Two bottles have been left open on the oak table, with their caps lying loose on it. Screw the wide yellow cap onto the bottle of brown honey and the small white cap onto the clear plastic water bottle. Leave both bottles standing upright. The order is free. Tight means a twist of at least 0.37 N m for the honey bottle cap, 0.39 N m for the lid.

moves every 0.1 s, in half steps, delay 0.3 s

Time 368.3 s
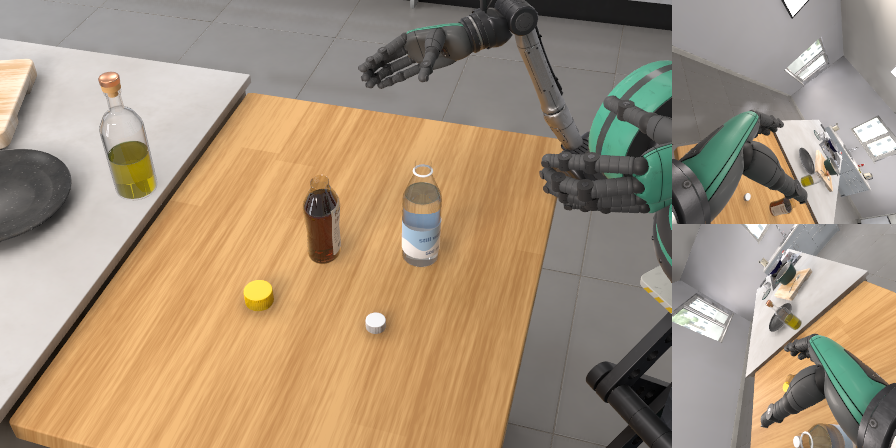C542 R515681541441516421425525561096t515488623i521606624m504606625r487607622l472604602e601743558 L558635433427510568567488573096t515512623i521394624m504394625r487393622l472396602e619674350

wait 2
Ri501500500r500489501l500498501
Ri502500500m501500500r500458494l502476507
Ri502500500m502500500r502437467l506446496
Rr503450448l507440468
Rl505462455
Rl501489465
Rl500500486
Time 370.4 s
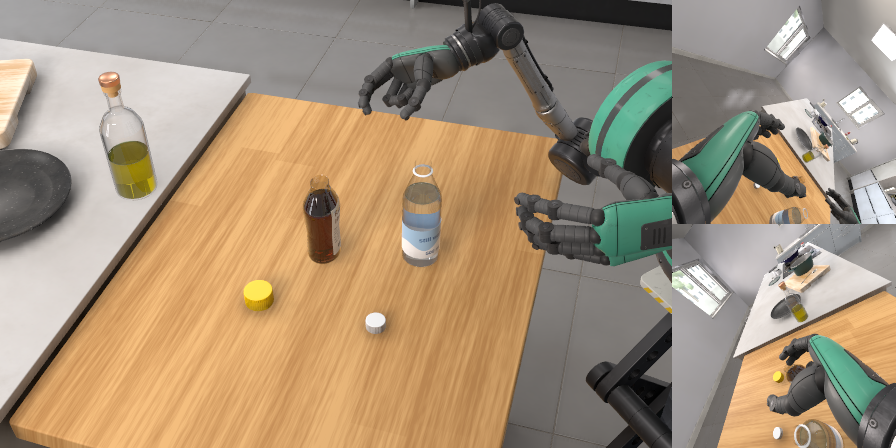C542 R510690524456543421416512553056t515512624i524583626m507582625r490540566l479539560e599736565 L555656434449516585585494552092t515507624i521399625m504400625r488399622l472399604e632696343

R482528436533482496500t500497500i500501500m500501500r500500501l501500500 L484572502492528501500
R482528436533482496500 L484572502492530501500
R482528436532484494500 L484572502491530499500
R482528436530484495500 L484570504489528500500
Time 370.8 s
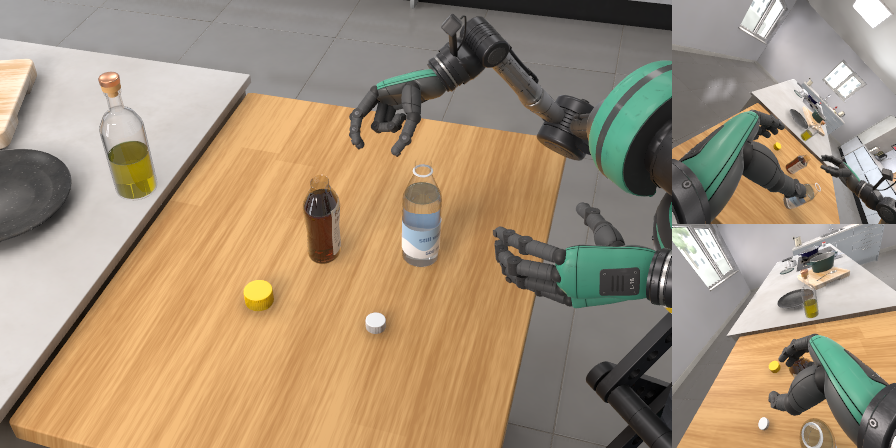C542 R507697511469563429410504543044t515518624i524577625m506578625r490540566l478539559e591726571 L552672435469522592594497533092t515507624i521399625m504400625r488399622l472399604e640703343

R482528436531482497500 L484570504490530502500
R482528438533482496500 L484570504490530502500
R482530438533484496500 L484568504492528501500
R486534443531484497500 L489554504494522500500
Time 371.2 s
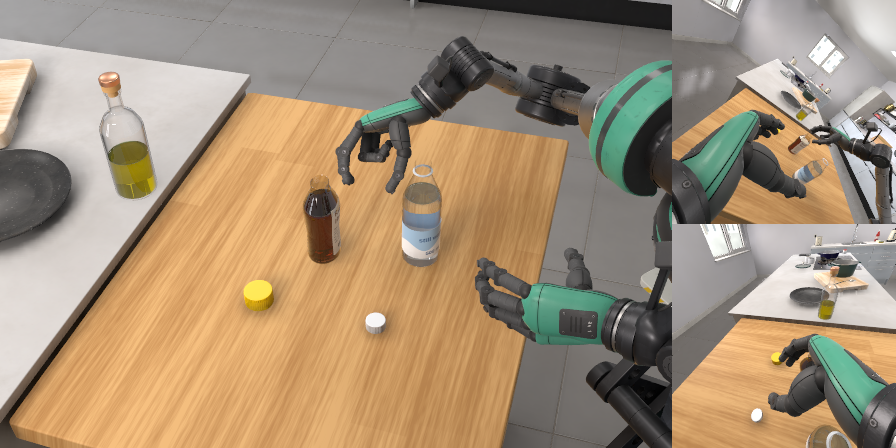C542 R503704497480580443405498531052t515514624i524580625m507580625r490540566l479539559e579710576 L549688436489528595599499512092t515507624i521399625m504400625r488399622l472399604e640709344

R493538449530482495500 L493536503494514502500
R501542459530482495500 L498518501496508501500
R507550469533482496500 L500506500
R513558478533482496500e465444466
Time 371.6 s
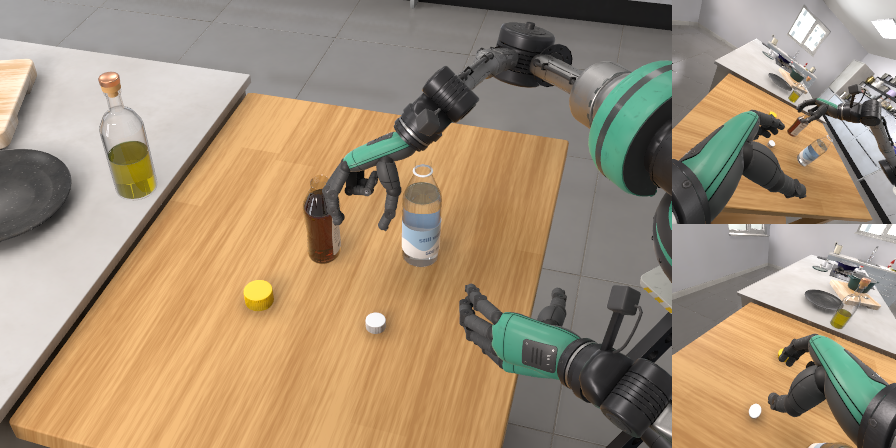C542 R500713486489592462402496517052t515513624i524580625m507580625r490540566l479539559e566687573 L547701437507533594600499493092t515507624i521399625m504400625r488399622l472399604e636715348

R515562483530484495500e467458466
R515566488528484495500e470466467
R513570490525486497500e470476467
R509562495516492498500e476484471
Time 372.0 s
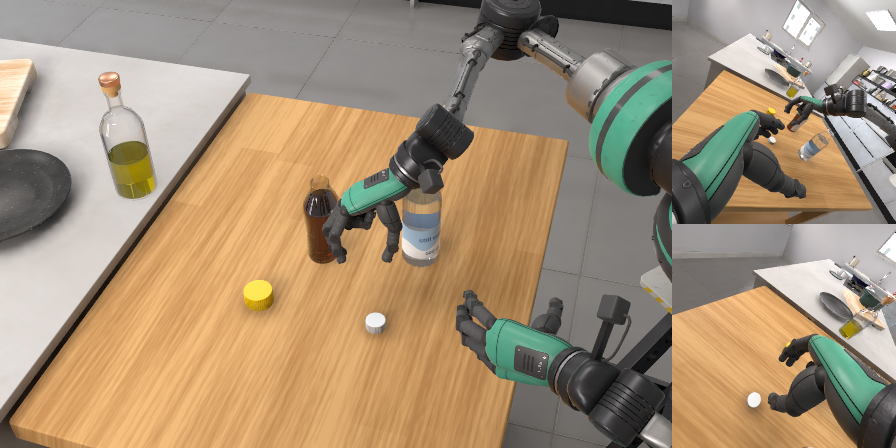C542 R502725480497599485400497503052t515513624i524580625m507580625r490540566l479539559e558674566 L547703437509534594600500491092t515507624i521399625m504400625r488399622l472399604e635716348

R504544499
R502524499
R503508501
hold
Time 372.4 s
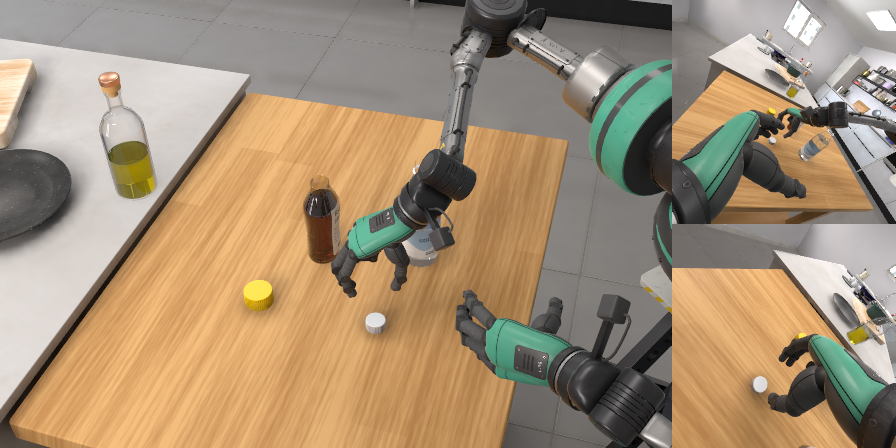C542 R505739479500600501400500495052t515513624i524580625m507580625r490540566l479539559e553670560 L546703437509534594600500491092t515507624i521399625m504400625r488399622l472399604e635716348

hold
hold
R499508498
R500518496
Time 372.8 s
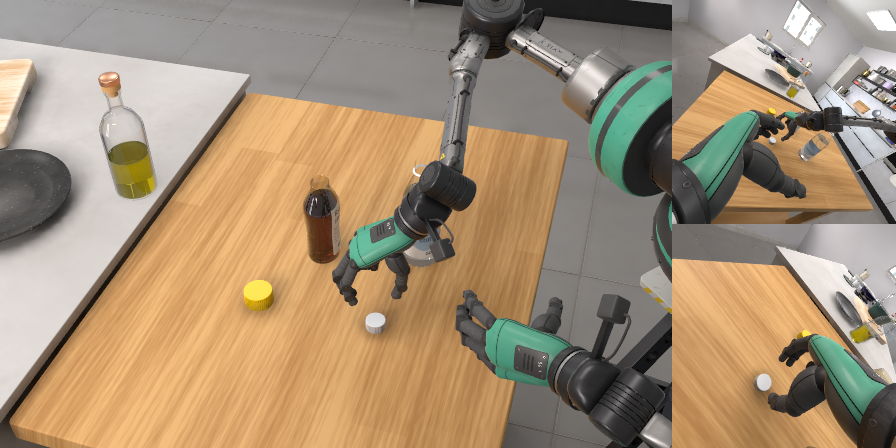C542 R505741479500600500400500495052t515513624i524580625m507580625r490540566l479539559e553670560 L547703437509534594600500491092t515507624i521399625m504400625r488399622l472399604e635716348

R502532495
R503542492
R502544495
R501538497
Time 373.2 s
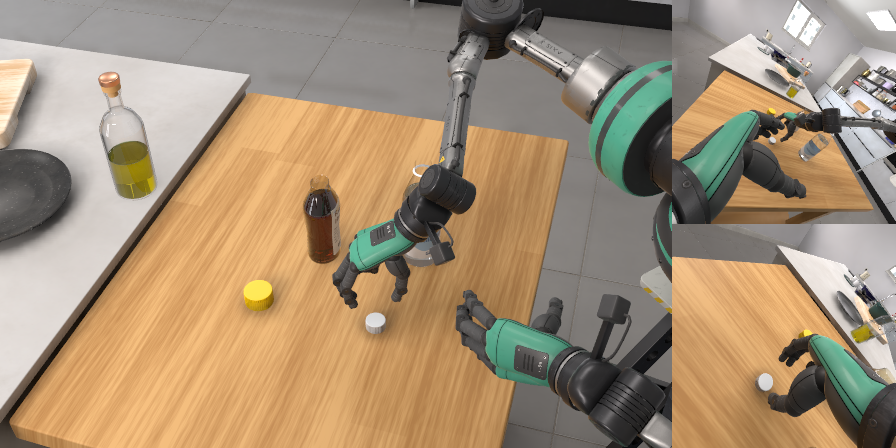C542 R505744479500600500400500495052t515513624i524580625m507580625r490540566l479539559e552670558 L546703437509534594600500491092t515507624i521399625m504400625r488399622l472399604e635716348

R500530500
R500522500
hold
R502502499500498500500
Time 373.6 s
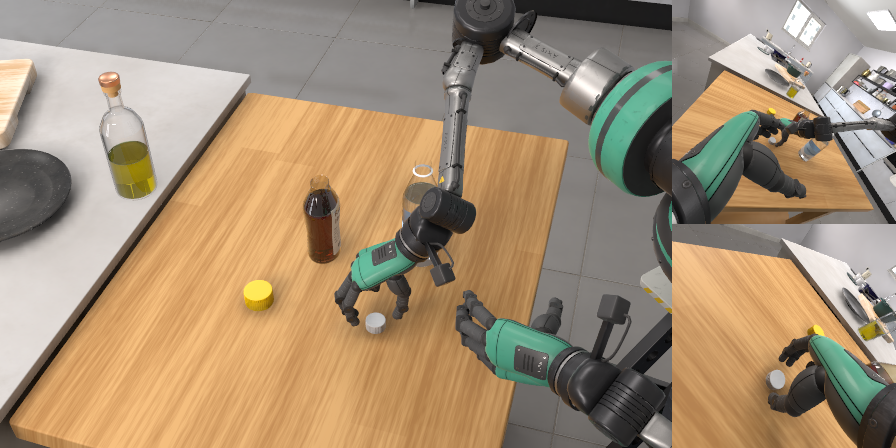C542 R505753478500600500400500495052t515513624i524580625m507580625r490540566l479539559e549670555 L546703437509534594600500491092t515507624i521399625m504400625r488399622l472399604e635716348

hold
Rt500505500i500495500m500496500
hold
Rt500505500i500495500m500496500
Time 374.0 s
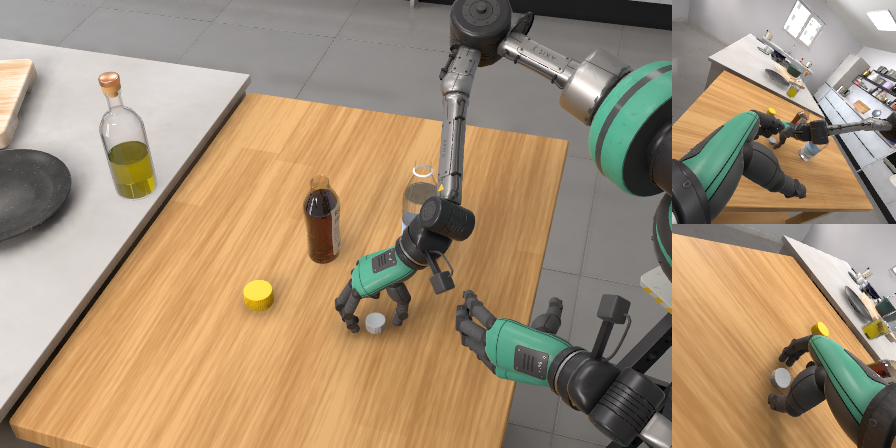C542 R505755478500600500400500494052t515513624i524580625m507580625r490540566l479539559e548670555 L546703437509534594600500491092t515507624i521399625m504400625r488399622l472399604e635716348

Rt500504500i500496500m500496500
Ri500496500m500496500
Rt500503500i500496500m500496500
Rt500503500i500496500m500496500
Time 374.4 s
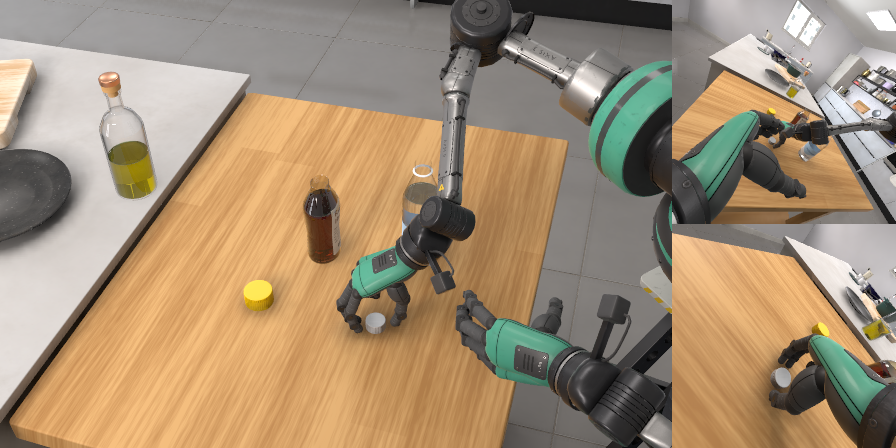C542 R505755478500600500400500494042t515518624i524574625m506576625r490540566l479539559e549670555 L546703437509534594600500491092t515507624i521399625m504400625r488399622l472399604e635716348

Rt500503500i500496500m500496500
Rt500503500i500496500m500496500
Rt500503500i500496500m500496500
Rt500503500i500496500m500496500
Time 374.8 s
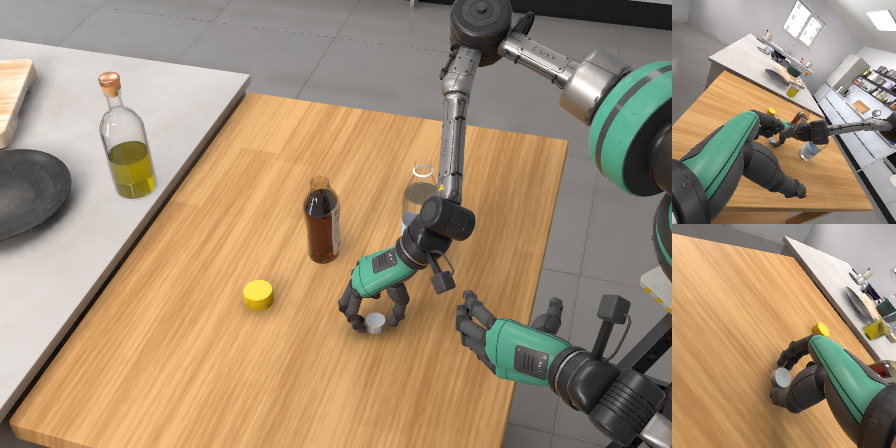C542 R505755478500600500400500494033t515522624i524569625m506571625r490540566l479539559e549670555 L546703437509534594600500491092t515507624i521399625m504400625r488399622l472399604e635716348

Rt499500500i500496500m500499500
Rt500499500i500496500m500501500
Rt500501500i499500500m500499500
Rt501508499i499499499m500497499r500500499
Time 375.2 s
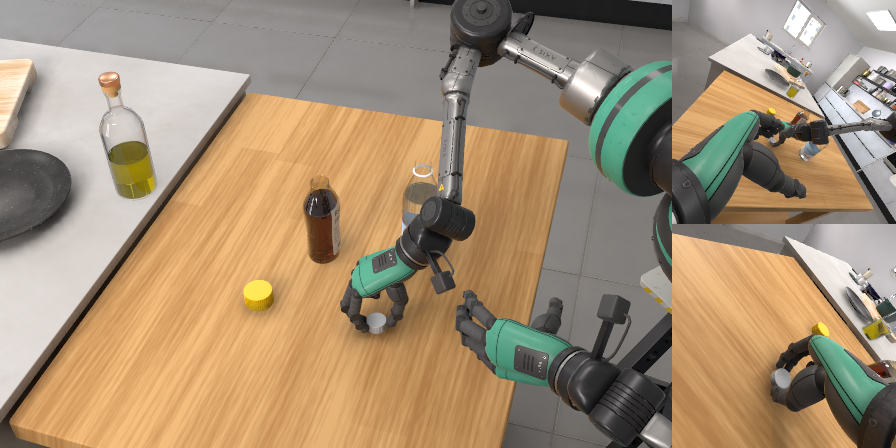C542 R505755478500600500400500494027t515524624i524565625m506567625r490540566l479539559e549670555 L546703437509534594600500491092t515507624i521399625m504400625r488399622l472399604e635716348

Rt501512498i499497499m500495499r500500497l500500497
Rt501508498i500497499m500497499
R500492500t500509498i500496499m500495498r500500497
R500480500i500495499r500500497l501500498
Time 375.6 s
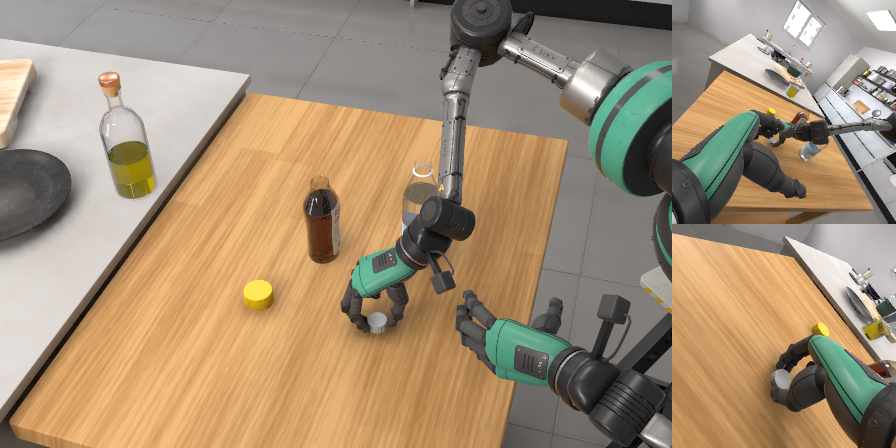C542 R505755478500600500400500494026t515525624i523564625m506567625r490540566l479539559e549670555 L546703437509534594600500491092t515507624i521399625m504400625r488399622l472399604e635716348

R501458502500498500500t500510498m499494498r500500497l501501498
R501434502500494500500i499495499r500500497l500501498
R500424500500484500500r500500497l500500498
R500426500500472500500t501511497m500494498l500500498
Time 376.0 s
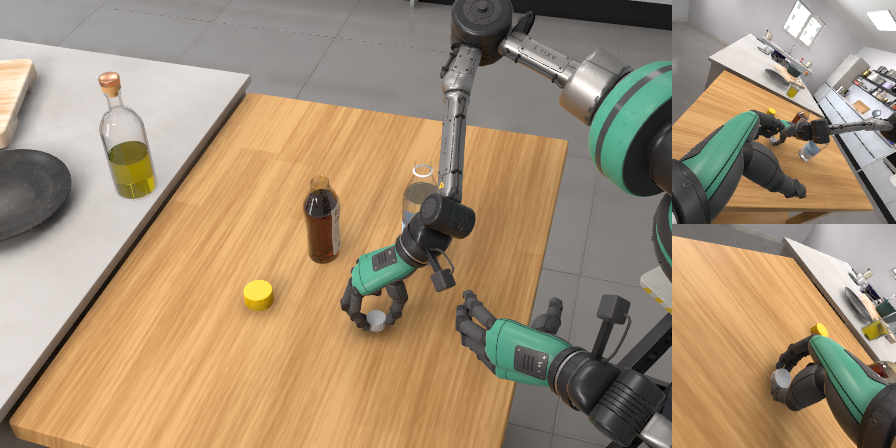C542 R505752478500600500400500494024t515526624i524563625m507566625r490540562l479539556e550670556 L546703437509534594600500491092t515507624i521399625m504400625r488399622l472399604e635716348

R500432500499466498500t501512497i499495498m500493498r500501497l500501498
R501438502499464498500l500501498
R501440502502464499500
R501442504502464499500t500512497r499501499l500501499
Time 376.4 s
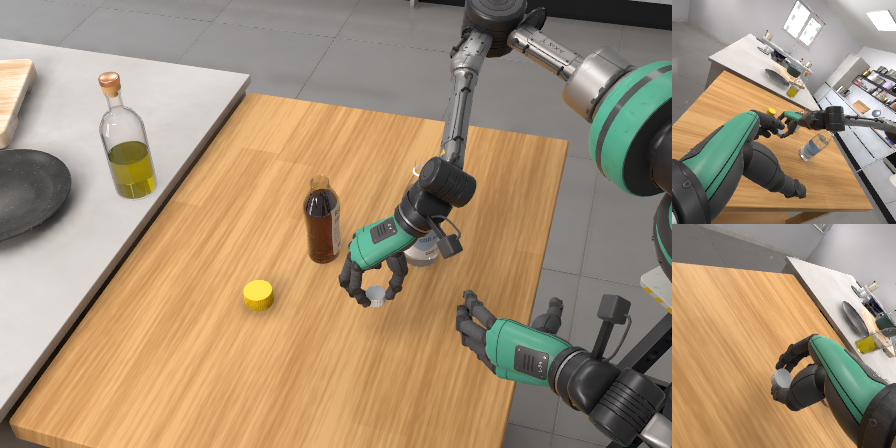C542 R505736478500600500402500479024t515526624i523563625m506566625r491540559l479540553e557672564 L547703437509534594600500491092t515507624i521399625m504400625r488399622l472399604e635716348

R503446507500462500500t500513497 L498502505e496494500
R507450512499462498500i499494499r499502499 L493504516
R510454520499462498500 L484510536
R512456525500464500500m500492497 L474516560
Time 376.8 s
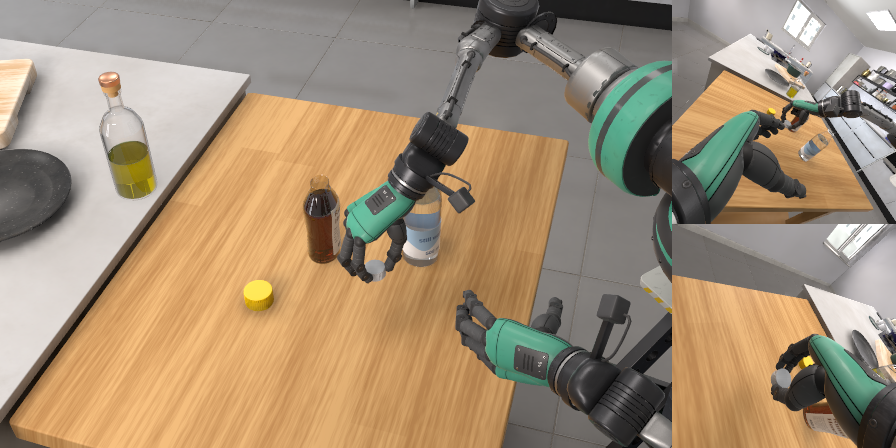C542 R506723478500600500412500453024t515526624i523563625m506566625r490541557l478542551e562677569 L546703437509534594600500491092t515507624i521399625m504400625r488399622l472399604e635716348

R514462531500464500500 L466522578
R518466536502462499500 L461524588
R520468540501462497500 L461526592
R524472544501462497500 L459526593
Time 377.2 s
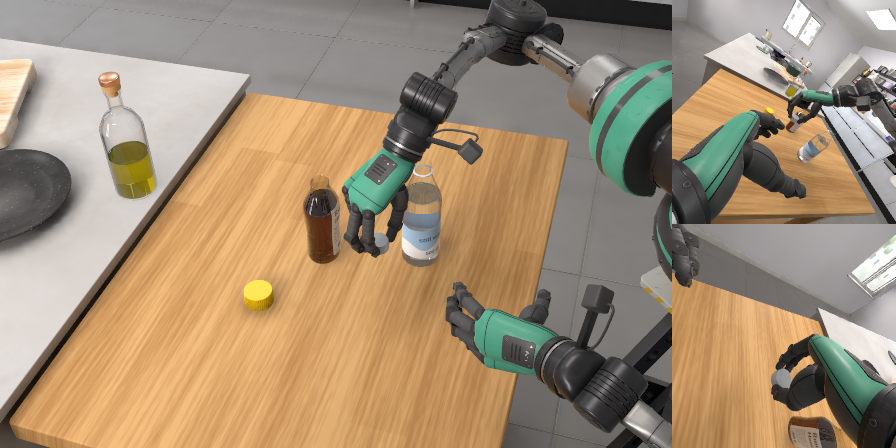C542 R508713483500600500428499431023t515526624i523562625m506566625r490543556l478542551e566685573 L542706446509534594600500491092t515507624i521399625m504400625r488399622l472399604e626717353

R525474548502464499500e519534510 L459526593
R526476550500464500500 L459526593
R526478550501462497500 L461528592
R525476548501462497500 L463528594
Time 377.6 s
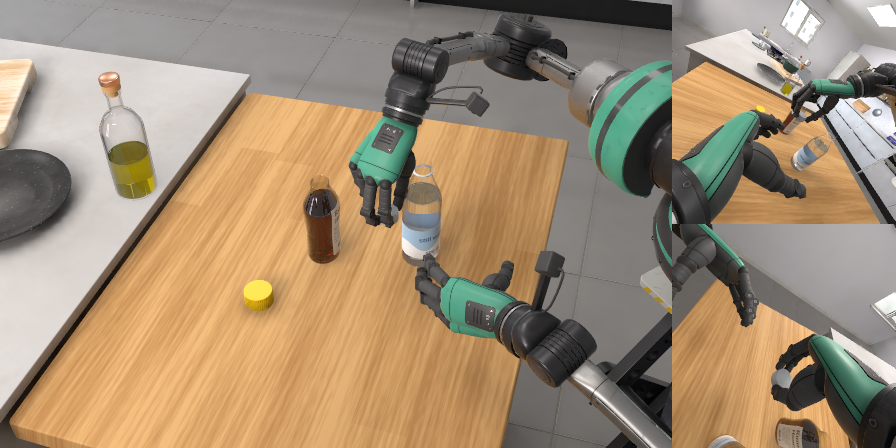C542 R513707491500600500451500413023t515526624i523562625m506566625r490543556l478542551e569694575 L533712466510534594599500490092t515507624i521399625m504400625r488399622l472399604e611720364

R525476548501464497500 L469526587
R526474550502464499500 L478524577
R526474550502462499500 L488522569
R527476547502462499500 L497520563500496500500
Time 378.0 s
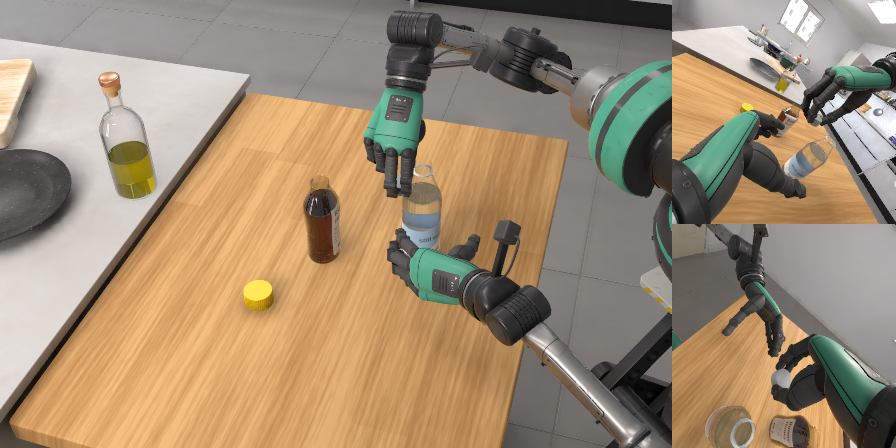C542 R518701502500600499476499403023t515526624i523562625m506566625r490543556l478542551e571699575 L525718487510534594599500490092t515507624i521399625m504400625r488399622l472399604e600722379

R523484543503468497500 L500522560e486508546
R518498536503476497500 L502522561e483494539
R511514524502484499500 L504520561e480484536
R506524510502492499500 L504522561e480482538
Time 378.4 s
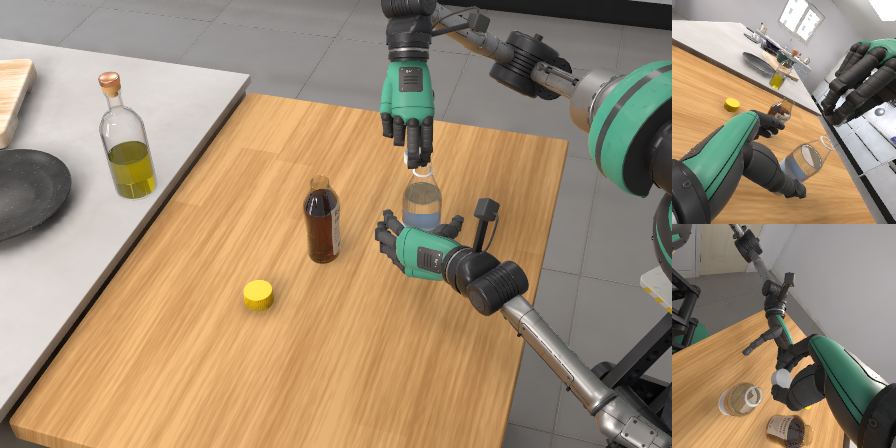C542 R524696513499600499504499400023t515526624i523562625m506566625r490543556l478542551e572700575 L523723502509534594600500491092t515507624i521399625m504400625r488399622l472399604e595724391

R503522501 L506518554e483484534
L504514539e487488527
L502508523e491492516
hold
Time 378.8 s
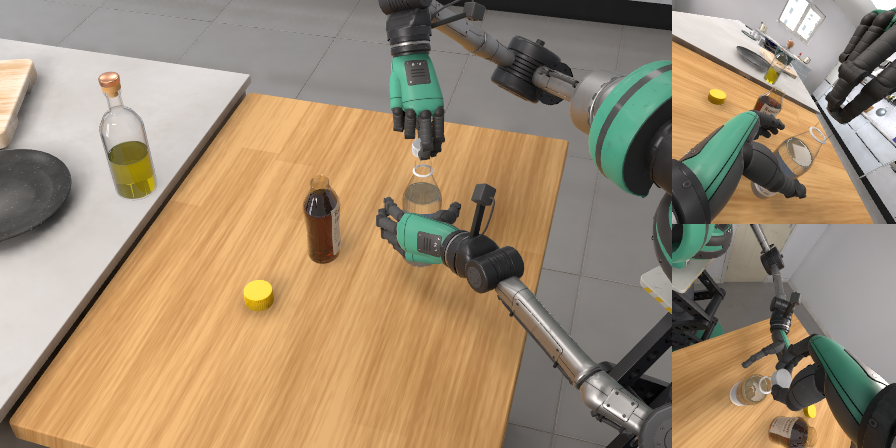C542 R526700517500600500514500401023t515526624i523562625m506566625r490543556l478542551e573704575 L524728516509534594600500491092t515507624i521399625m504400625r488399622l472399604e591720398

hold
R500500500
L500500500t500494500i500505500m500505500r500505500l500504502
hold
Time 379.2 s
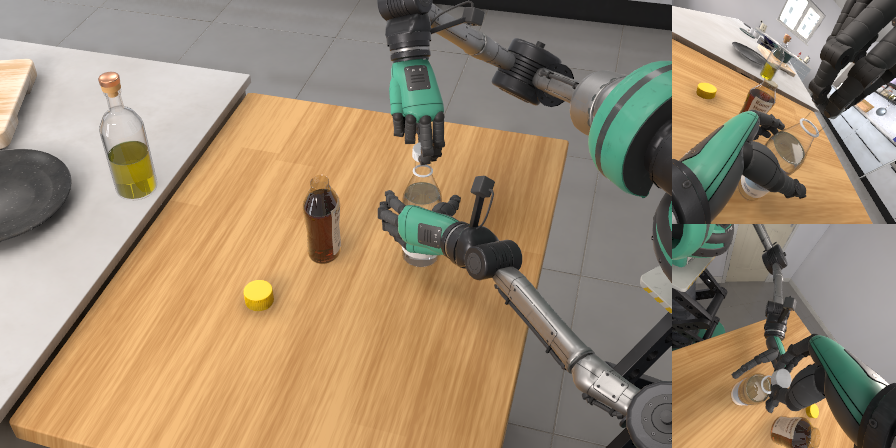C542 R526700517500600500514500401023t515526624i523562625m506566625r490543556l478542551e573704575 L525729519509534594600500491092t515507624i521399625m504400625r488399622l472399604e590719400

Lt500495500i500505500m500505500r500505500
Lt500495500i500505500m500505500r500505500l501504502
Lt500494500i500505500m500505500r500505500
Li500505500m500505500r500505500l500504501
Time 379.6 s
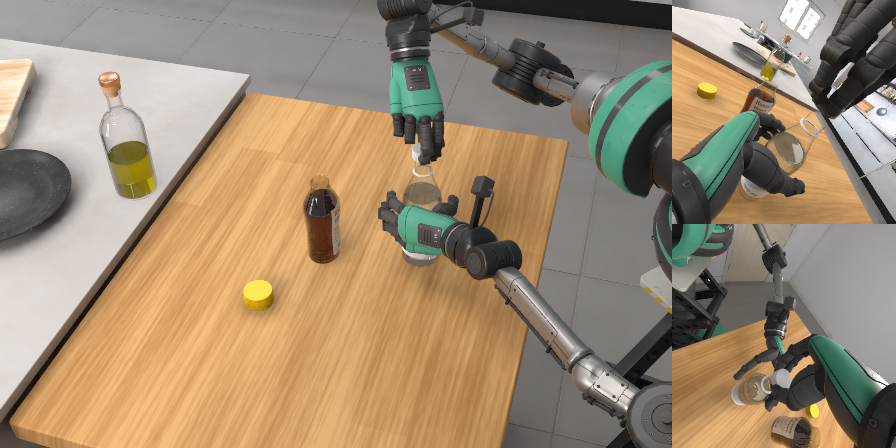C542 R526700517500600500514500401023t515526624i523562625m506566625r490543556l478542551e573704575 L525729519509534594600500491081t515501624i521405625m504405625r488404622l472403606e590719401

Lt500495500i500505500m500505500r500505500l500504501
Lt500495500i500505500m500505500r500505500l500504501
Lt500495500i500505500m500505500r500505500l500509501
Lt500495500i500505500m500505500r500505500
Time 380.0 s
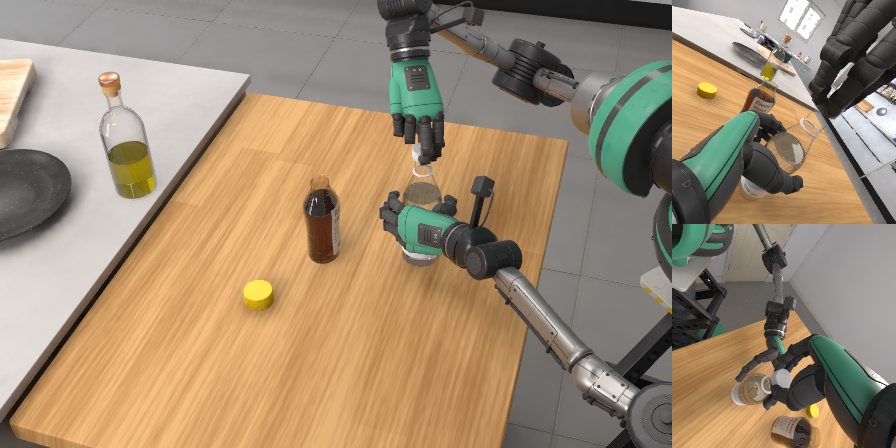C542 R526700517500600500514500401023t515526624i523562625m506566625r490543556l478542551e573704575 L525729519509534594600500491069t515495624i521411625m504411625r488410622l472408608e590719401

Lt500495500i500505500m500505500r500505500l500506500
Lt500501500i500505500m500505500r500505500l500506500
Lt500494500i500503500m500502500r500501500l500502500
Lt501476497i500510499m500505499r500502500
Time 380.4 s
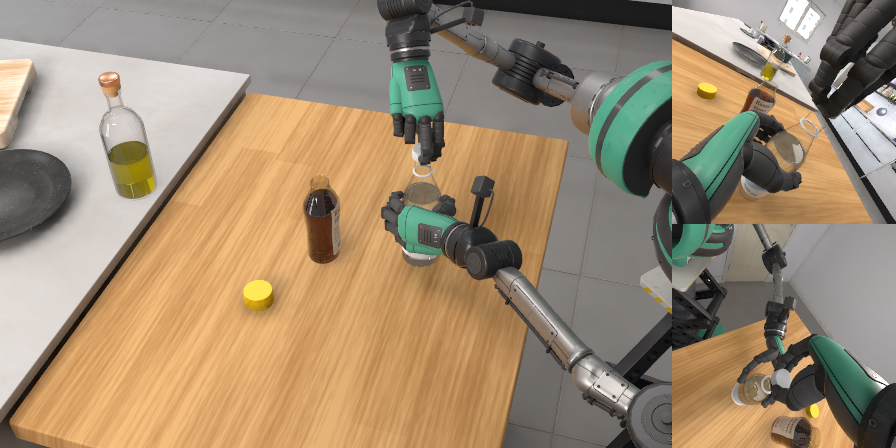C542 R526700517500600500514500401023t515526624i523562625m506566625r490543556l478542551e573704575 L525729519509534594600500491059t515491624i521417625m504416625r488416622l472418609e590719401

Lt502460491i500517497m500508498r500504500
Lt503458489i499520497m500511498r500506499
Lt503458488i499523496m500515497l500501500
Li499524495r500507499l500504500
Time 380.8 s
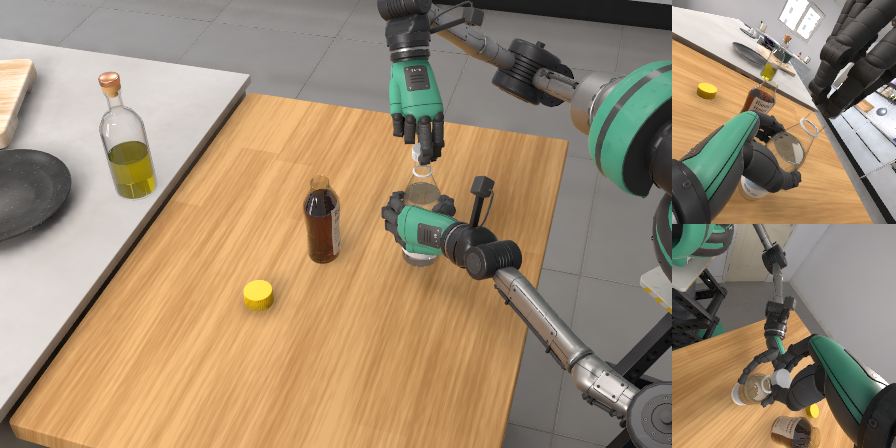C542 R526700517500600500514500401023t515526624i523562625m506566625r490543556l478542551e573704575 L525729519509534594600500491054t516487624i521419625m504417625r488417622l472420609e590719401

hold
Ll500502500
hold
hold
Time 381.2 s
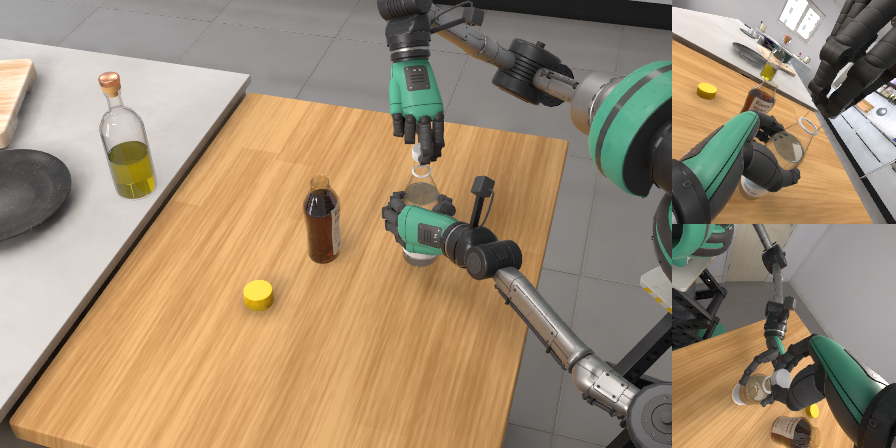C542 R526700517500600500514500401023t515526624i523562625m506566625r490543556l478542551e573704575 L525729519509534594600500491052t516486624i521420625m504418625r487418621l472423609e590719401

R499504503
R498508505
hold
hold
hold
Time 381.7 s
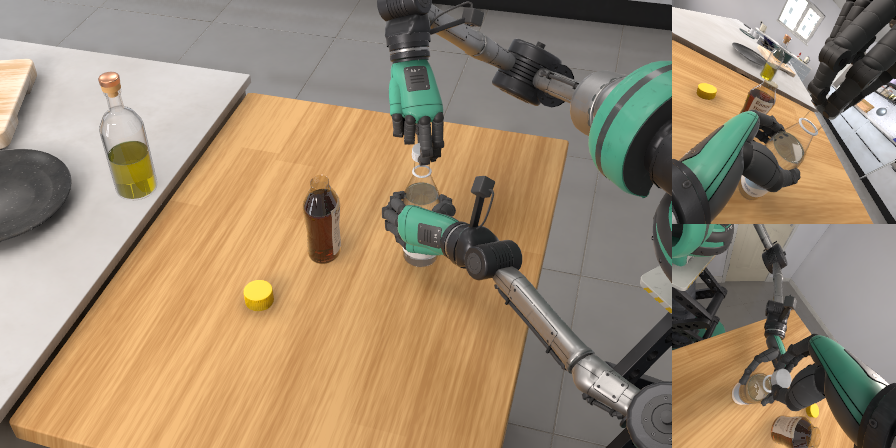C542 R525701517500600500514500401023t515526624i523562625m506566625r490543556l478542551e573704575 L525729519508534594600501491052t516486624i521420625m504418625r487418621l472423609e590719401

hold
hold
R500506500
R500510500 Lt502459488
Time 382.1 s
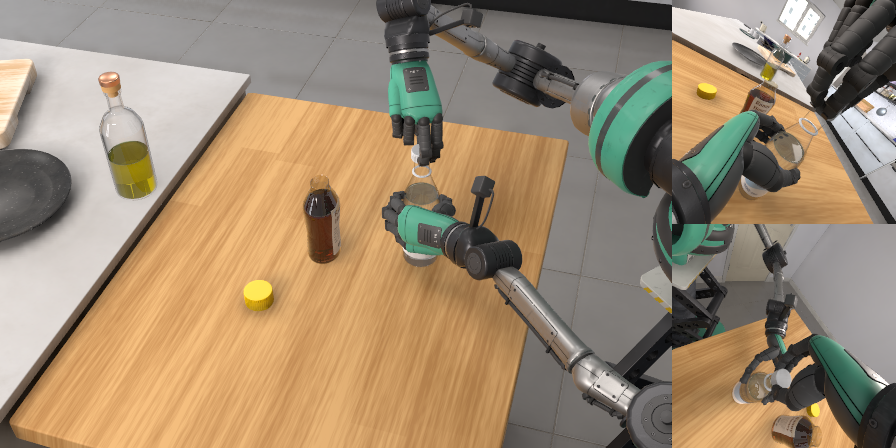C542 R525701518500600500514500401023t515526624i523562625m506566625r490543556l478542551e573705575 L525729519508534594600501491052t516486624i521420625m504418625r487418621l472423609e590719401

R502512499
R502512499
R499510498
R499508498
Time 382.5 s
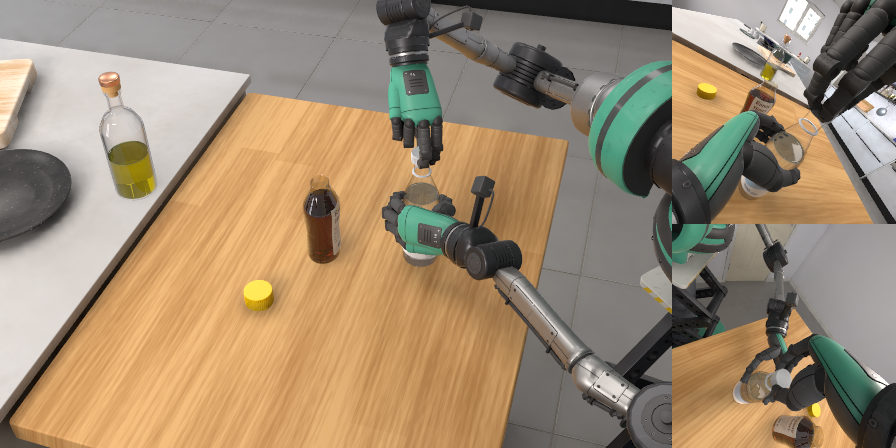C542 R526703518500600500514500401023t515526624i523562625m506566625r490543556l478542551e574706575 L525729519508534594600501491052t516486624i521420625m504418625r487418621l472423609e590719401

R500504500
hold
R500500500
Rt499513497
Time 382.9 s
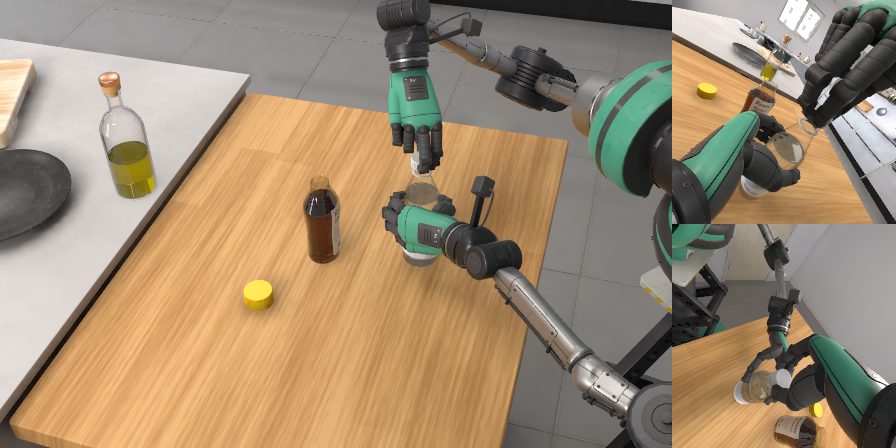C542 R525705517500600500514500401023t515526624i523562625m506566625r490543556l478542551e574707574 L525729519508534594600500491052t516486624i521420625m504418625r487418621l472423609e590719401

Rt500517496i499492498m500491497
R500504500t502529490i498486495m500485494r500500501l500499501
R500510500500504500500t504537484i497482492m499481491
R502508499500520500500t504537484m499480491 Lt501459487r501507500
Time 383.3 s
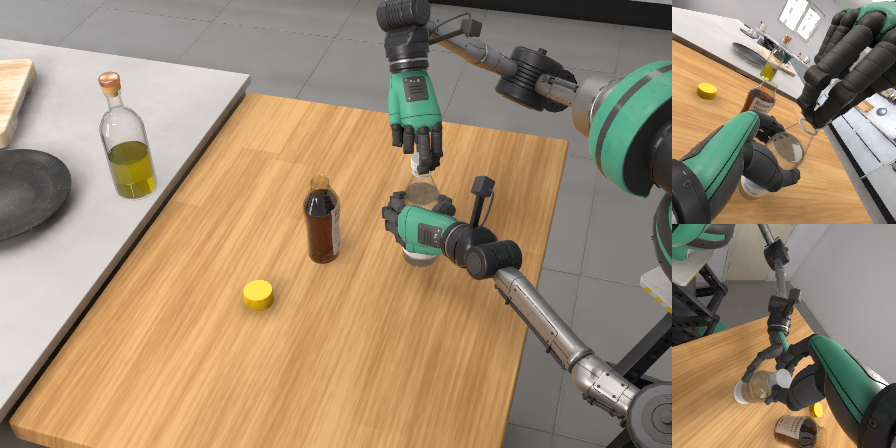C542 R525705517500600500514500401023t514526624i523562625m506566625r490543556l478542551e574707574 L525729519508534594600500491052t516486624i521420625m504418625r487418621l472423609e590719401

R499502498500542500500t504538484i497482493m499479491r500501499l500501499
R499502498500564500500t504538483e528532500
R497502499500582500500
R497502499500590500500
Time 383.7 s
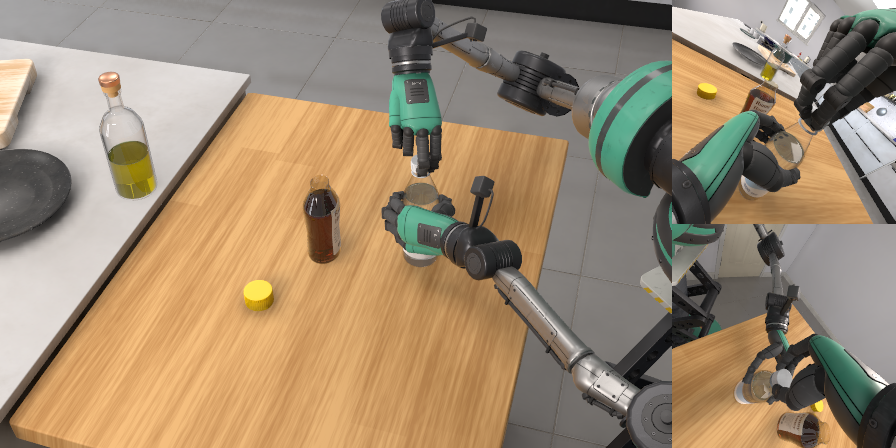C542 R526706517500600500493500400021t514527624i522561625m505566625r490543556l478542551e577711574 L525729519509534594600500491051t516485624i521420625m504418625r487418622l472423609e590719401

R497502499501590502500 Lt501460488i500523496l500502500
R497502499501590502500
R497502499500592500500
R496502501502590499500
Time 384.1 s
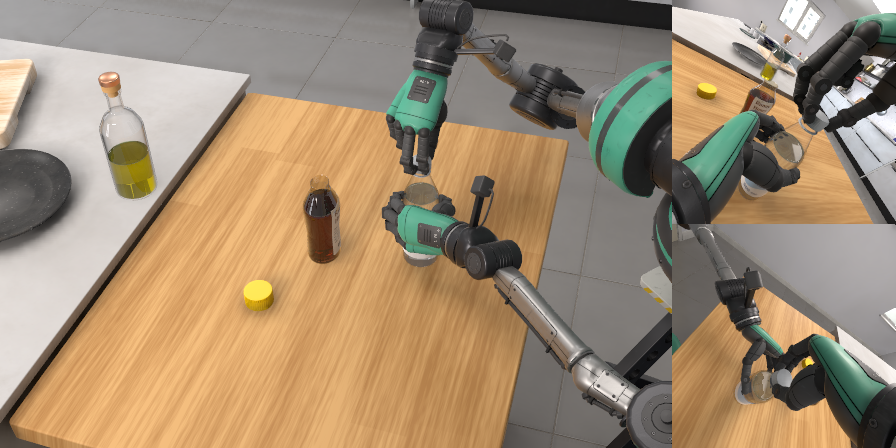C542 R525707517500600500440500420021t514527624i522561625m505566625r490543556l478542551e583717574 L525729519509534594600500491051t516485624i521420625m504418625r488418622l472423609e590719401

R496502501502588499500e495466515
R497500499501574502500
R496500500501554502500t503529489i499486494m500484493
R496500501502530499500t501510497i500495498m500494498
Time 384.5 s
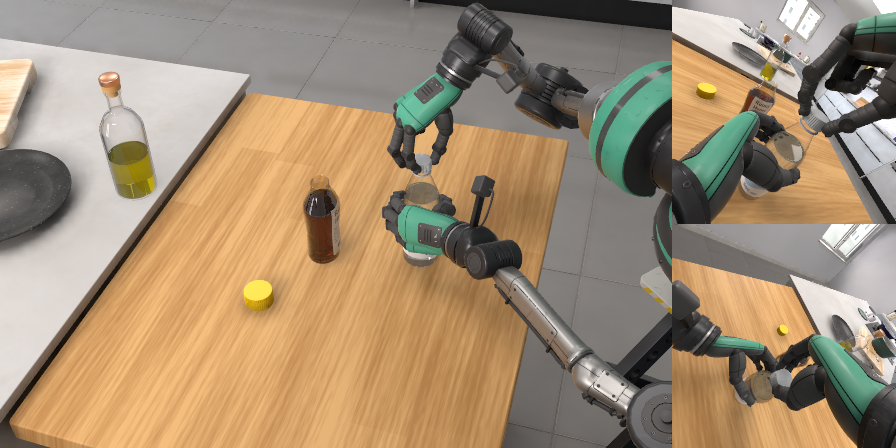C542 R525707517500600500403500475021t514527624i522561625m505566625r490543556l478542551e584714575 L525729519509534594600500491052t516485624i521420625m504418625r488418622l472423609e590719401

Rt500499500i500501500m500501500
Ri499502500
Rt500499500i499502500m500502500
Rt500499500i499502500m500502500
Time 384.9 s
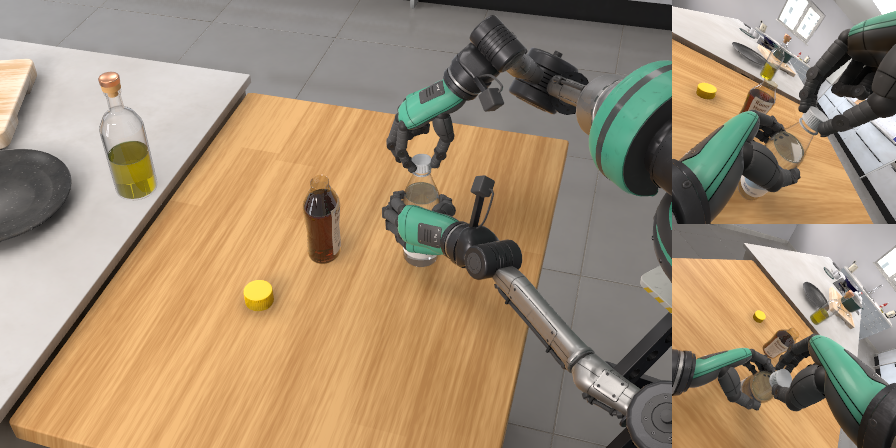C542 R524707517500600500400500500024t514525624i523562625m505566625r490543556l478542551e581709576 L525729519509534594600500491051t516485624i521420625m504418625r488418622l472423609e590718401

Rt500496500i500507500m500506500r500499501l500499501
Rt500490500i500515500m501511500r500500503l501498505
Ri501514500m501509500r500499504l501499503
Rt501495500i501507500m501504500r500497505l501498505
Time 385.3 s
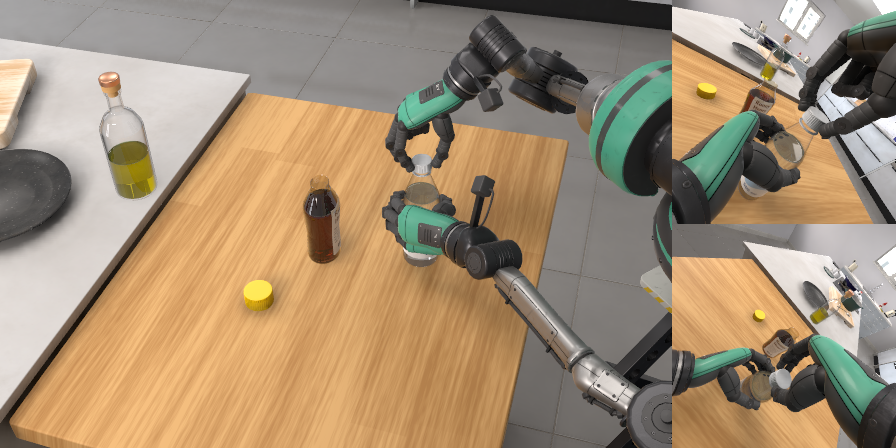C542 R524707517500600500400500500030t515523624i522566625m505569625r490543556l478542551e581709576 L525729519509534594600500491051t516486624i521420625m504418625r488418622l472423609e590719401

Rt501500500r500498505l500500503
Rr500499504l500500503
R502500499500496500500t500501500r500500503l500500502
R502500499500476500500r500500502
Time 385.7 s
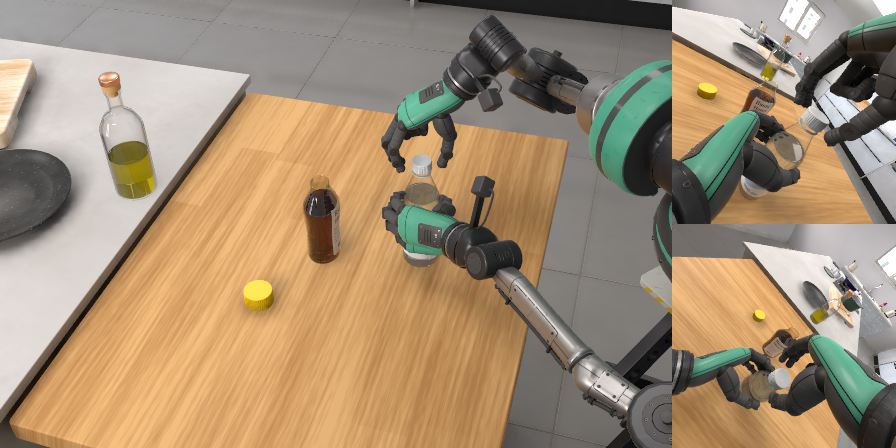C542 R524707517500600500400500500048t515515624i523578625m506578625r490540562l478540557e581709576 L525729519508534594600500491051t516486624i521420625m504418625r488418622l472423609e590719401

R502500499500450500500r500500502
R501500502499428498500l501500501 Lt500460487m501514497l501500500
R501500502497412499500
R501500502498404501500
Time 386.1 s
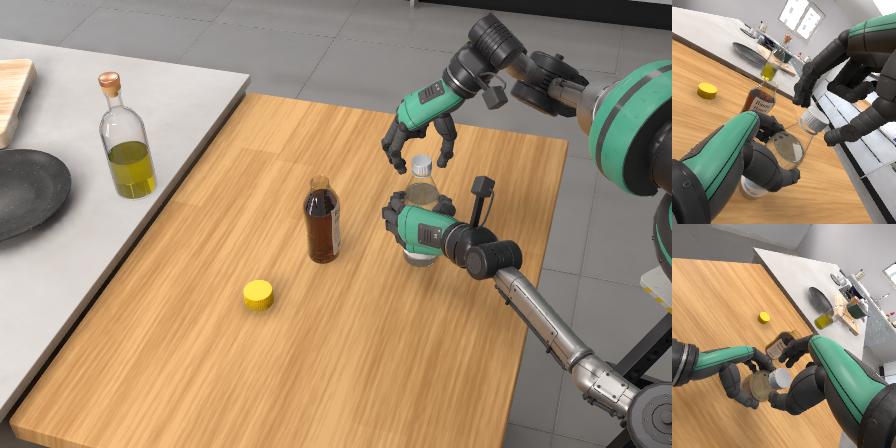C542 R524707517500600501402500481047t515516624i523578625m506577625r490540565l478540558e583713576 L525729519508534594600500491051t516486624i521420625m504418625r488418622l472423609e590719401

R500500500500402500500 Ll500502500
R500498500500402500500l500499500e479480502
R501498502500406500500
R501500502499420498500
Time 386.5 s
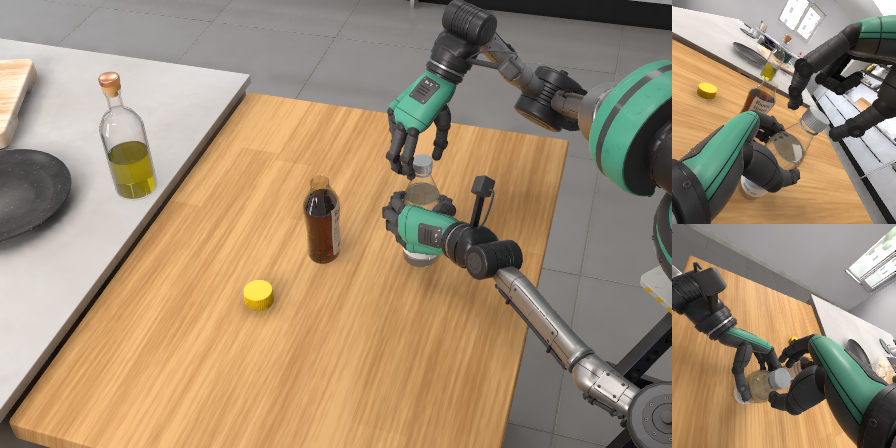C542 R525707517500600500436500423047t515516624i523578625m506577625r490540566l479540559e583717574 L525729519508534594600500491051t515486624i521420625m504419625r488418622l473423609e590719401

R500498500499438498500
R500500500500464500500
hold
R501500502
